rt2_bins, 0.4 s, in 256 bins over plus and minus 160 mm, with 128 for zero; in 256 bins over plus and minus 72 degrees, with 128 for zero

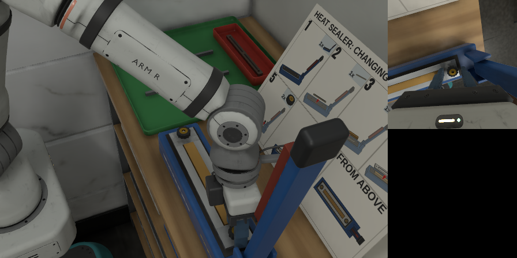R 398 -359 90, -1 -13 -99, -30 -94 13, 42. Base. Camera 157 -687 717, 32 63 -70, 89 -46 -1

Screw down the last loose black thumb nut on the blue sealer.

0 128 129 128 134 138 218 175 128 128 128
